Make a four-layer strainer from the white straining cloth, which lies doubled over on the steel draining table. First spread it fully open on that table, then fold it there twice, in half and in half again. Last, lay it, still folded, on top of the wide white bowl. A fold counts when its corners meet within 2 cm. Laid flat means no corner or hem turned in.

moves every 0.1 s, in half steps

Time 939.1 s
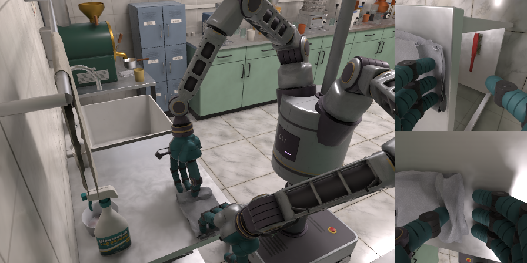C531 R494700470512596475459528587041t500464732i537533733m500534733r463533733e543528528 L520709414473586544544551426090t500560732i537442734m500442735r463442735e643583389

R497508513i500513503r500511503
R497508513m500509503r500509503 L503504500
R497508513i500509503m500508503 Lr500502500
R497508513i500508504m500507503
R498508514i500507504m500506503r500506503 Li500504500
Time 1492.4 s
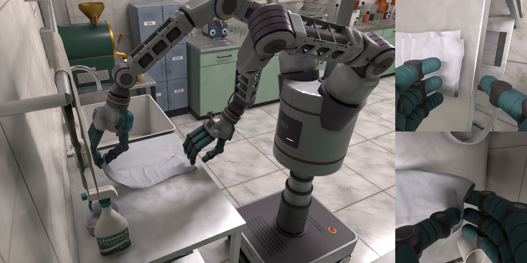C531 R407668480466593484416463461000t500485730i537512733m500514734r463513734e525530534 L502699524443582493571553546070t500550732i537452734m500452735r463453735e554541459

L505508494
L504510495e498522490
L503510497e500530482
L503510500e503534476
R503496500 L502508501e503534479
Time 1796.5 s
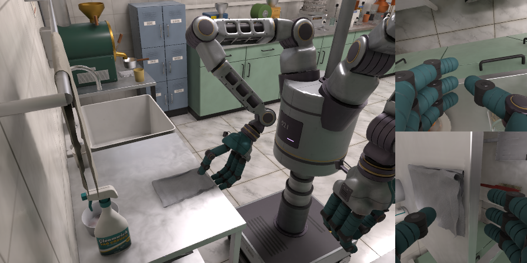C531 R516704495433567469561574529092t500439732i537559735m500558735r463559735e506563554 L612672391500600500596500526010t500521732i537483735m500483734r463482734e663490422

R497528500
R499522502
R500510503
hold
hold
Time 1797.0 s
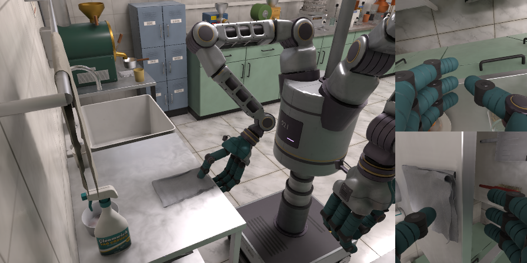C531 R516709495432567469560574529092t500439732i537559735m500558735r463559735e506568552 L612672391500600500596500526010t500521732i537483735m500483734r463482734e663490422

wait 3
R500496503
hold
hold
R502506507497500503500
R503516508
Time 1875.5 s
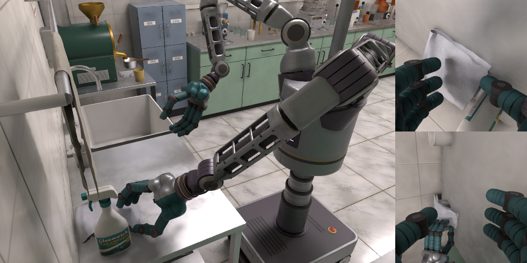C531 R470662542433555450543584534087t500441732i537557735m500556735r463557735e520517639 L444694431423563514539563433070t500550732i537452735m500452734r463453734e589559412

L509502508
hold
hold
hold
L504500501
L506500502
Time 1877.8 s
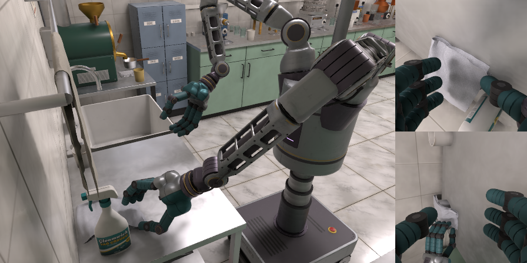C531 R470662542433555450543584534087t500441732i537557735m500556735r463557735e520517639 L448694434423563514539563433069t500550732i537452735m500452734r463453734e588554413

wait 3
L503500503
L500500503
L496500502t500504500
L495500503
L495500503
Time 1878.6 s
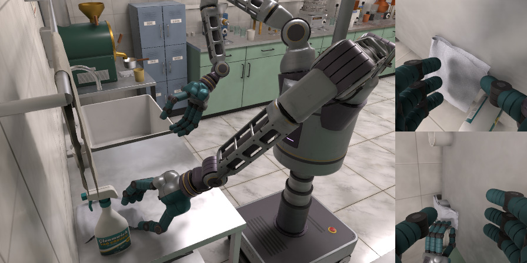C531 R470662542433555450543584534087t500441732i537557735m500556735r463557735e520517638 L447694434424563514540562433070t500550732i537452735m500452734r463453734e587554413

L495500503
L497500503502500501500t500504501
hold
hold
hold
L502500501
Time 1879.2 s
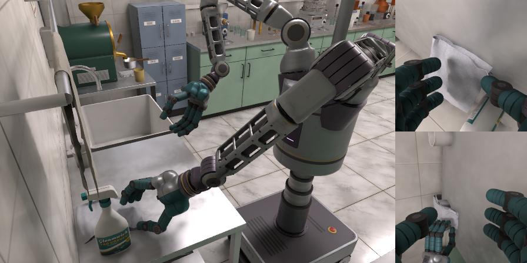C531 R470662542433555450543584534087t500441732i537557735m500556735r463557735e520517638 L446694434424563514540563433070t500551732i537452735m500452734r463453734e587555414

L500498500
L500496500
L500494497t500502500
L500492494
L499492492
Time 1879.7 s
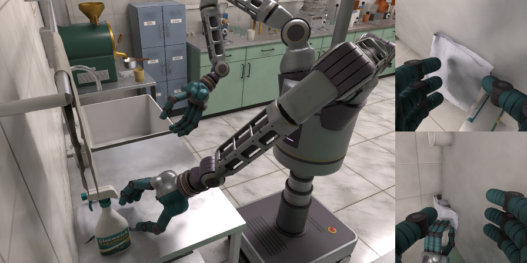C531 R470662542433555450543584534087t500441732i537557735m500556735r463557735e520517639 L446694433424563514540563433072t500553732i537452735m500452734r463453734e588555413

L502492491t500499500
L504490490t500498500
L508490488t500497500
L512490486
L517488486
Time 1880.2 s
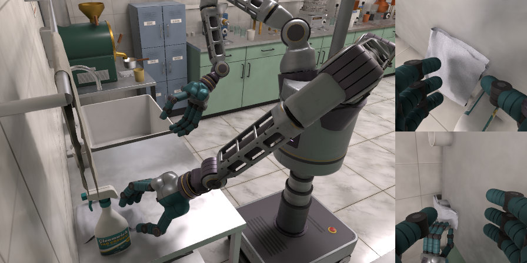C531 R470662542433555450543584534087t500441732i537557735m500556735r463557735e520517639 L447692430424563514540563433070t500551732i537452735m500452734r463453734e591556410

L523486483
L530484478
L537484476
L540482479
L538484480
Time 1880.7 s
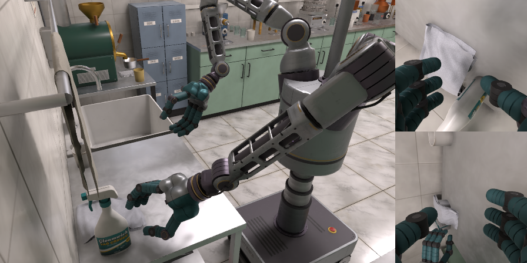C531 R470662542433555450543584534087t500441732i537557735m500556735r463557735e520517639 L455688424423563514540563433070t500551732i537452735m500452734r463453734e599553406

L525488490
hold
hold
hold
L499500504495512493500t500497500i500503500m500502500r500502500
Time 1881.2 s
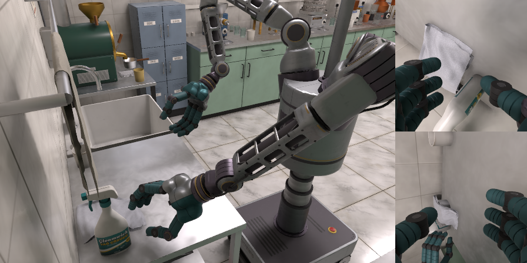C531 R470662542433555450543584534087t500441732i537557735m500556735r463557735e520517639 L457688423424563515539563433070t500551732i537452735m500452734r463453734e603554403

L496500505488522487500t500491500i500508500m500508500r500508500
L495500493485526484500t500487500i500512500m500511500r500511500
L494498498489526485500t500487499i500512500m500511500r500511500
L495500496491524486500t500487500i500512500m500511500r500511500
L493500502491522489500t500489500i500511500m500511500r500511500
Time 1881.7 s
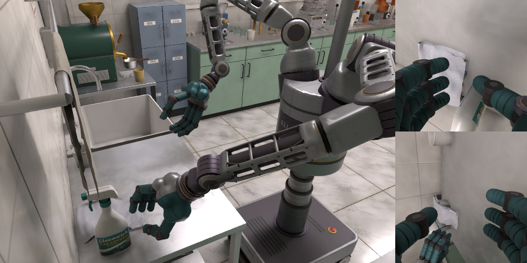C531 R470662542433555450543584534087t500441732i537557735m500556735r463557735e520517639 L456689423439576523530549418039t500535732i537468735m500467734r463467734e610572398

L493502505489520491500t500498500i500501500m500501500r500501500
L492504506489518491500t500495499i500503500m500502500r500502500
L490502505491516492500t500497500i500503500m500503500r500503500
L490502505492512491500t500497500i500502500m500501500r500501500
L493504502492510493500t500496499i500502499m500502500r500502500
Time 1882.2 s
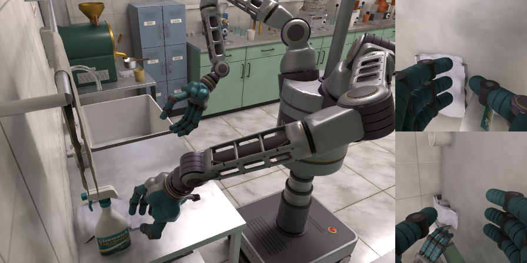C531 R470662542433555450543584534087t500441732i537557735m500556735r463557735e520517638 L454691424450583525520540410029t500529732i537473735m500471734r463471734e603577402

L490502505495508496500t500499500i500501500m500503500r500503500
L493506502497504497500t500498500i500502500m500501500r500501500
L490504505497502497500t500501500i500501500m500501500r500501500
L488506505m500501500r500501500
L488506508t500501500
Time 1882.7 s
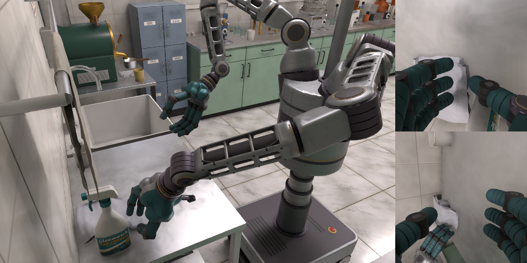C531 R470662542433555450543584534087t500441732i537557735m500556735r463557735e520517639 L451694425453584526517537409027t500528731i537475734m500473734r463473734e597579405

L488510505
L486508507
L486508507497500500500
L488504505
L492502506
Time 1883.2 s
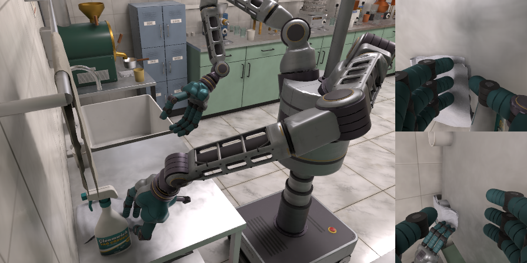C531 R470662542433555450543584534087t500441732i537557735m500556735r463557735e520517639 L447697426453585525517536409026t500528731i537475734m500474734r463474734e593581408

L496500505
L499498502
hold
hold
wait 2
L499500504497498500500
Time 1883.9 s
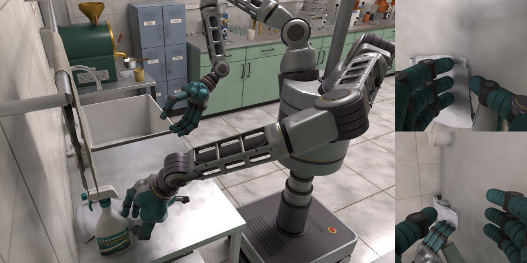C531 R470662542433555450543584534087t500441732i537557735m500556735r463557735e520517639 L446697427453585524518536408026t500528731i537475734m500474734r463474734e592581408

L493502508493496499500t500497499i500501500m500501500r500501500
L491502511491496498500t500499500i500499500m500499500r500499500
L494500510490498496500t500497500i500501500m500501500r500501500
L495500509494502498500t500501500i500499500m500499500r500499500
L498500506t500498500i500501500m500501500r500501500
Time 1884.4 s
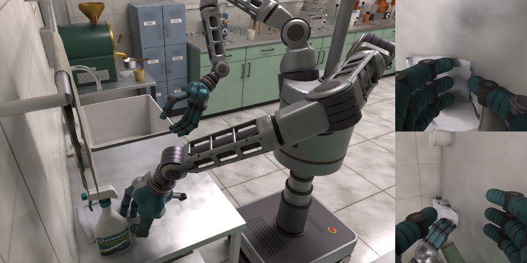C531 R470662542433555450543584534087t500441732i537557735m500556735r463557735e520517638 L444699428454587518519530407024t500527731i537475734m500474734r463474734e588578411

L502502501500502500500t500500501i500501500m500502500r500501500
L502500501502502501500t500499500i500501500m500501500r500501500
L503500500504500501500t500497500i500502500m500502500r500502500
L503502500504500501500t500496499
Li500502500m500502500
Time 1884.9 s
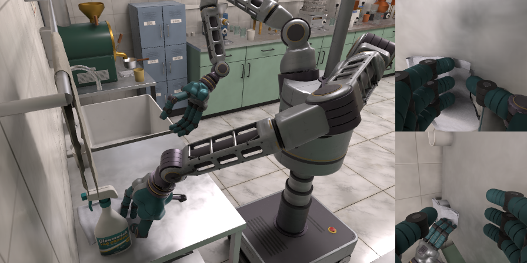C531 R470662542433555450543584534087t500441732i537557735m500556735r463557735e520517639 L444700428454586520518532407018t500523731i537477734m500476734r463476734e588580411

L504500501502500501500i500502500r500502500
hold
Lt500501501r500501500
hold
hold
L503496500502500501500t500502501
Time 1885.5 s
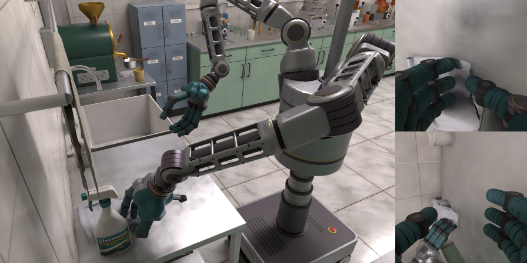C531 R470662542433555450543584534087t500441732i537557735m500556735r463557735e520517639 L444700429453586521518533407016t500522731i537478734m500477734r463478734e588580411

L504492498504500501500
L505486497504500501500
L507482495504500501500
L508478497505500504500
L512476495505500504500t500503500i500498500m500499500r500498500e515512489
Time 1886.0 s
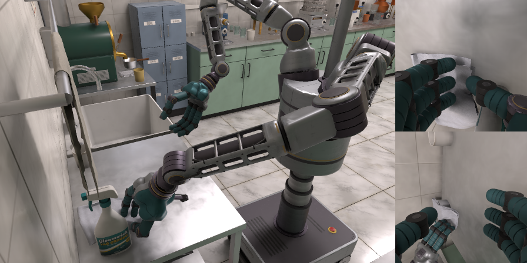C531 R470662542433555450543584534087t500441732i537557735m500556735r463557735e520517639 L445696428452584524518536409018t500523732i537478734m500477734r463478734e591580409

L523472491504500501500e524508484
L533466486504500501500e531500479
L544464483506500502500e541490474
L551460481507502504500e552488471
R503498500 L556464485507502501500e553496472
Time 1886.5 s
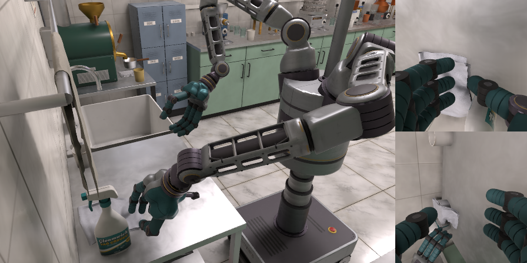C531 R470662542433555450543584534087t500441732i537557735m500556735r463557735e520517639 L455688424450582527517540410021t500526732i537476734m500476734r463476734e602576402

R503498497 L557470489507500501500t500504500i500496500m500496500r500497500e555496473
R501496480 L562470493507494504500t500509500i500491500m500491500r500491500
R500500460501502498500 L571474498508490507500t500514500i500486500m500486500r500486500
R500504436503504497500 L584476504509486508500t500517500i500483500m500483500r500483500
R498504416503504497500e468512414 L594478508511482509500t500517500i500484500m500484500r500484500
